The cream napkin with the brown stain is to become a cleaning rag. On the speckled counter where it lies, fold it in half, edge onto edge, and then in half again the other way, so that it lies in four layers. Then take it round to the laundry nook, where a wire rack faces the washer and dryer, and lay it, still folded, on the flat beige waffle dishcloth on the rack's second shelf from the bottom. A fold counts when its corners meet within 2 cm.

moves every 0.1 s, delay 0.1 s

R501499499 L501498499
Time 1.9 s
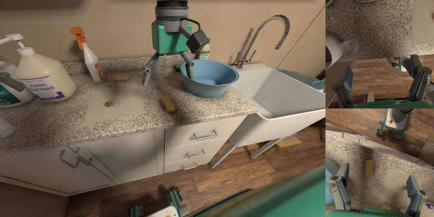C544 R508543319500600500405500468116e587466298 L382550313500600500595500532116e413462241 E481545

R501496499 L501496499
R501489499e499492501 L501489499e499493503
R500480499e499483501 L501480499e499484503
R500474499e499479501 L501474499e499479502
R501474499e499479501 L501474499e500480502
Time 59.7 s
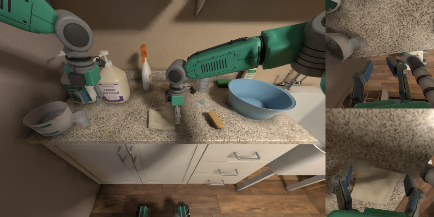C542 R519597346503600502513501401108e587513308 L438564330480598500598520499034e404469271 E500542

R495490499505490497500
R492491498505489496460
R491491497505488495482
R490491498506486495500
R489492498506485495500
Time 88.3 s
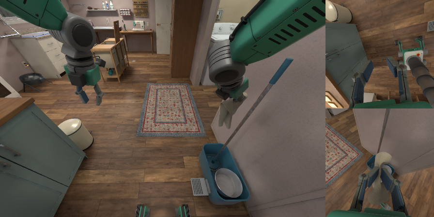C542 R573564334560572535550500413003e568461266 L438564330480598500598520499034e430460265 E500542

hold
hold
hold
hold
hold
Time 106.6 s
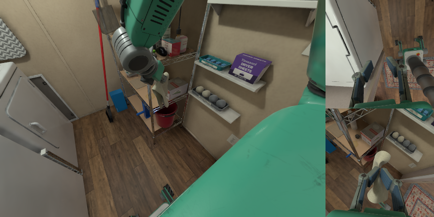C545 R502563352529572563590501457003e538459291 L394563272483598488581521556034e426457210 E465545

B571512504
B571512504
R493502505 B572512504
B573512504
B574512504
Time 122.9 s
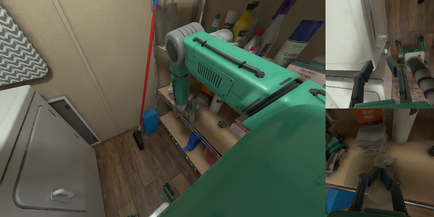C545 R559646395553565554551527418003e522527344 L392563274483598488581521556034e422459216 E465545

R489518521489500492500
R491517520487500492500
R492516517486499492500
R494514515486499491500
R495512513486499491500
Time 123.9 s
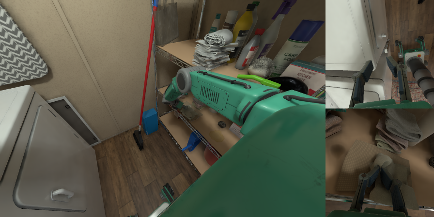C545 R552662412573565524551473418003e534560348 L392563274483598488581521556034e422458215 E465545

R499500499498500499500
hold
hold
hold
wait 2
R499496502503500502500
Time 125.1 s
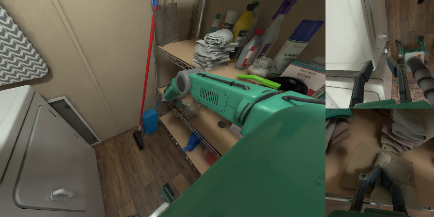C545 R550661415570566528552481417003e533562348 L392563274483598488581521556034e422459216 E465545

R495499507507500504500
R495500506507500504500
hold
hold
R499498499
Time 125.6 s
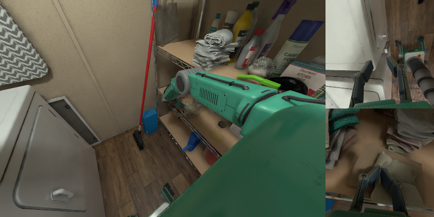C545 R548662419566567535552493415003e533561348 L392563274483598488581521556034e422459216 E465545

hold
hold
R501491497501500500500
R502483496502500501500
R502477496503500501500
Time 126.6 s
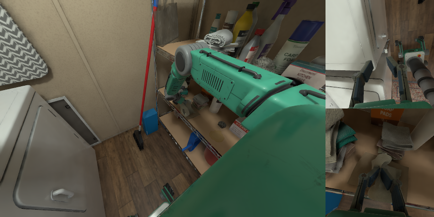C545 R550647413562567540554501416003e530540349 L392564274483598488581521556034e422459216 E465545

R505471475503501502500
R502474472502501501500
R498476470502501501500
R494477469
R488477469501499500500e488475485
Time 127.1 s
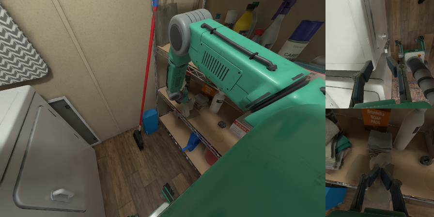C545 R551633399560567543553507415003e524519344 L392564274483598488581521556034e422459216 E465545

R484476470501497500500
R480475469500496499500
R478475468499495498500
R476475468498495498500
R475474469498494499500e492475478
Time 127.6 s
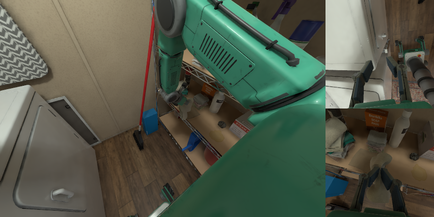C545 R542620383558566548559506420003e515504332 L392563274483598488581521556034e422459216 E465545

R475473472499493499500
R476471475499493499500
R477470478499494499500
R478469481499494499500
R478468482499493499500e507474480
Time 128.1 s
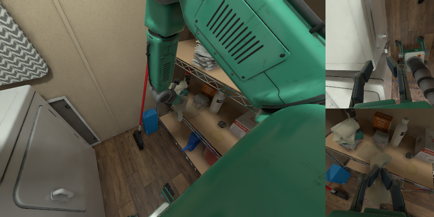C545 R529605369552567553569504428003e511489318 L392563274483598488581521556034e422459216 E465545

R478466483498493499500e511474481
R479465484498494500500e512474480
R478464485498493500500e515475480
R478463486499493500500e518476481
R479462487499493500500
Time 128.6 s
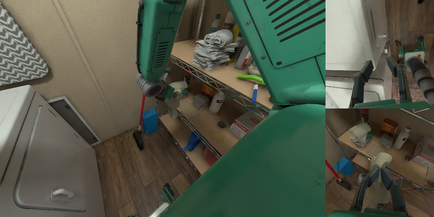C545 R516587361545568558578501438003e517474305 L392563274483598488581521556034e422458216 E465545

R479460489498493501500
R479458490498492501500
R478457492498492501500
R479457494498492500500e526484492
R479456495498492500500e527487495
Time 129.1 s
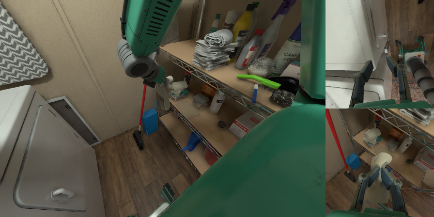C545 R504564355536570562586500450003e530461295 L392563274483598488581520556034e422459216 E465545

R480458497498492501500e524490496
R488473498499495501500
hold
R501499500
hold
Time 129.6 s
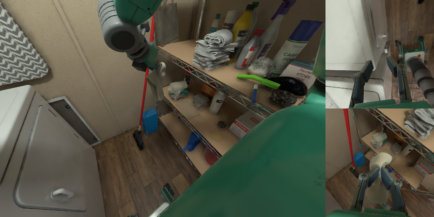C545 R497551354529572563591500458003e540457292 L392563275483598488581520556034e422459216 E465545

hold
hold
hold
R502499500
hold
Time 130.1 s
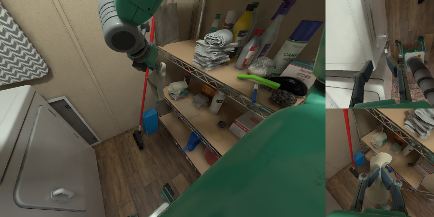C545 R497551354529572563591500458003e540457292 L392563275483598488581520556034e422459216 E465545

hold
R501499499
hold
hold
hold
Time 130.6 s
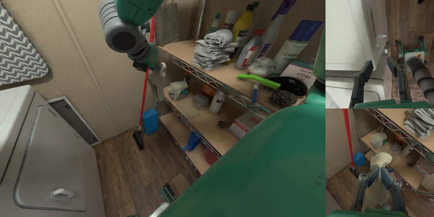C545 R497551354529572563591500458003e540457292 L392563274483598488581520556034e422459216 E465545

hold
hold
E509500
E533499
E564498
E587497
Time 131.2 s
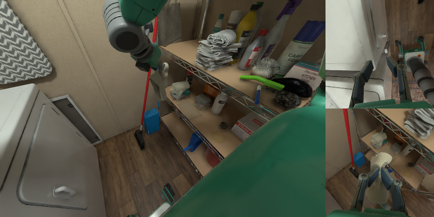C545 R503551355532572562589500454003e543457290 L394563279483598489583520552034e422459220 E467545

E592497
E573497
hold
hold
hold
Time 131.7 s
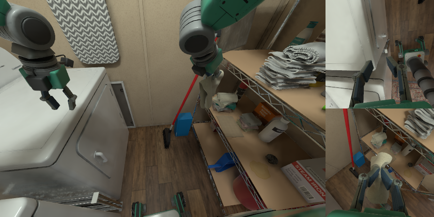C544 R552551344554572544563500422003e564457270 L423564318480598497597520515034e425459252 E491544

hold
hold
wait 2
B499500502
B496499510
B491497521
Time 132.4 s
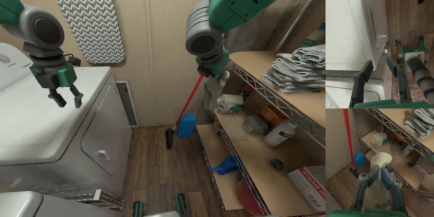C544 R555551343555572543561500421003e565457268 L425564320480598497597520513034e425459254 E492544

B486496533
B482494544
B478493554
L501498499 B474491562
B472490568
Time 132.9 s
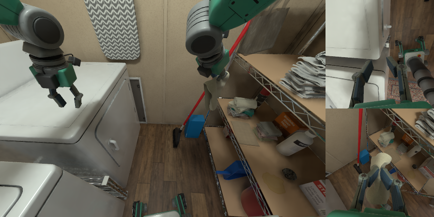C544 R555551343555572543561500421003e565457268 L425564320480598497597520513034e426459254 E492544

B470490574
B469490577
B468489578
B468489577
B470489573
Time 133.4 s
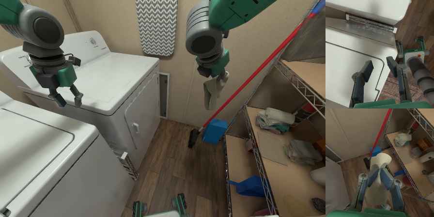C544 R555551343555572543561500421003e565457268 L425564320480598497597520513034e426459254 E492544

B472490568
B475491562
B478493554
B482494545
B486496534
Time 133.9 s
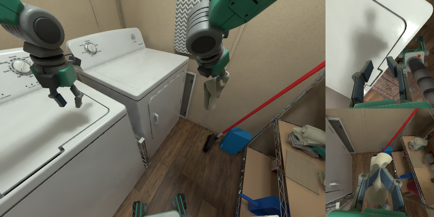C544 R555551343555572543561500421003e565457269 L425564320480598497597520513034e426459254 E492544

B491498522
B496499511
B500500507
B502502513
B504503524
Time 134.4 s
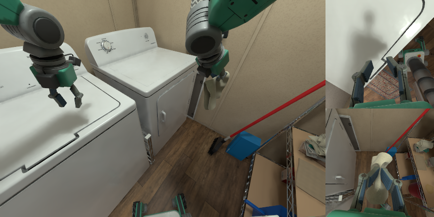C544 R555551344555572543562500421003e564457269 L425564320480598497597520513034e425459254 E492544

B507504536
B509505546
B509507555
B510508564
B512508570
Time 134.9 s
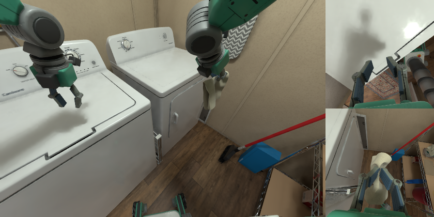C544 R555552343555572543561500421003e564457268 L424564320480598497597521513034e425459254 E492544

B513509574
B513509576
B513509578
B513509578
B512510575
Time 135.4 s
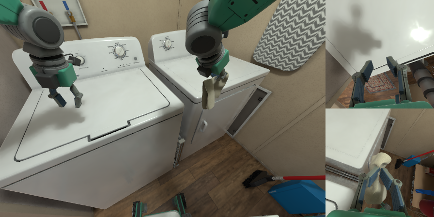C544 R555551343555572543561500421003e564457268 L425564320480598497597520513034e425459254 E492544

B511509570
B511508564
B510507557
B508505548
B506504538
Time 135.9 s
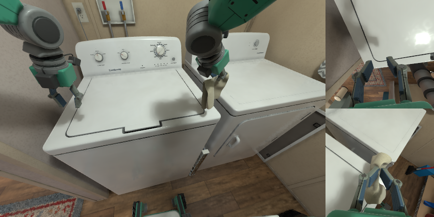C544 R555551343555572543561500421003e565457268 L425564320480598497597520513034e426459254 E492544

B505503528
B503502516
hold
hold
hold
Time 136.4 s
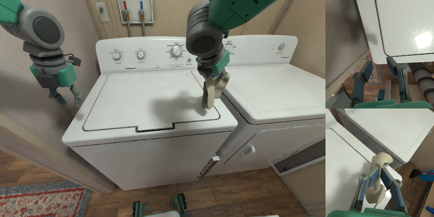C544 R555551343555572543561500421003e565457268 L425564320480598497597520513034e426459254 E492544

hold
hold
hold
hold
hold
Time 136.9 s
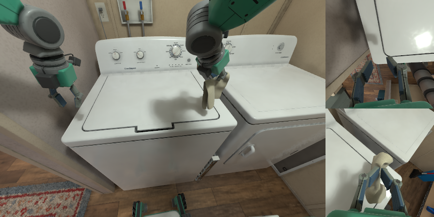C544 R555551343555572543561500421003e565457268 L425564320480598497597520513034e425459254 E492544

hold
hold
hold
hold
hold
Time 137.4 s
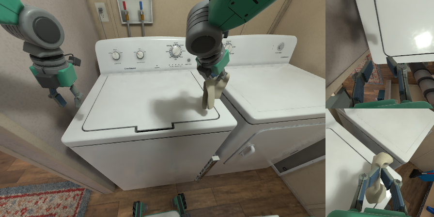C544 R555551343555572543561500421003e565457268 L425564320480598497597520513034e425459254 E492544

hold
hold
hold
hold
hold
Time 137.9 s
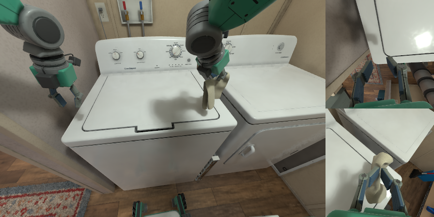C544 R555551343555572543561500421003e565457268 L425564320480598497597520513034e425459254 E492544

hold
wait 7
R500497500499500502500 L517497498505505497540
R498496501498500503500 L533496497510510494540
R498495501497500504500 L539495497511512493540
R498495501497500504500 L538494498511512493540
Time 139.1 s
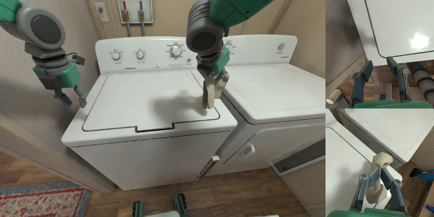C544 R555551344553574541561500421003e567457269 L431563320484599505599516507034e426457250 E492544

R497496502497500504500 L538494499512512493540
R497496502497500504500 L538494499512512492528
R497495501497500504500 L538493499511512492500
R497495501497499504500 L538493500511512493500
R497496501497499504500 L537493501511512493500
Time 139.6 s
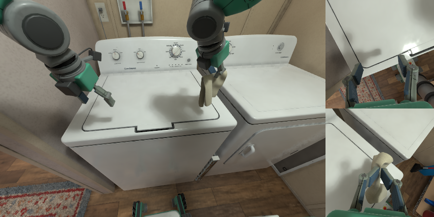C544 R553549345548580537561500421003e572457271 L452561319501596528599503487080e427454243 E492544

R498496502498500504500 L537492501511512492500
R497495502498500503500 L537491502511512492500
R497495501497500503500 L537491503511512493500
R497495501497500504500 L537492503511512493500
R497496501497500504500 L536491504511512493504
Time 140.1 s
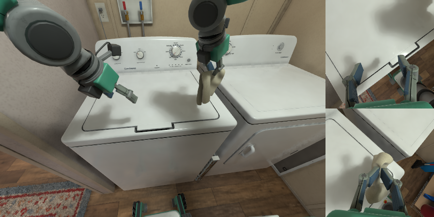C544 R551547347542585533561500421003e576458273 L472557321521587545593496465080e430453241 E492544

R497496501497500503500 L536491505511512493500
R497496501497500503500 L536490505510511493500
R497495501498500504500 L536489506510511493500
R496495501498500504500 L537488506511511493500
R496495501497500503500 L536488505511511493500
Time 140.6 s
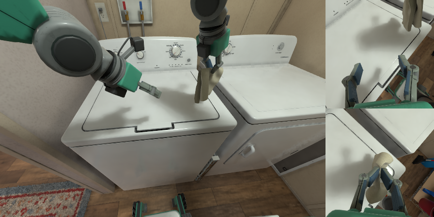C544 R549546348536589528561500421003e580460275 L492552324542573554583494444084e434454244 E492544

R497496501497500503500 L536488505511512493500
R497496502497500504500 L535487507510511493500e510507515
R496496501498500504500 L535486507510511493500e511507515
R496495501498500503500 L536485507511511493500
R497495500498500503500 L533486506510510493500
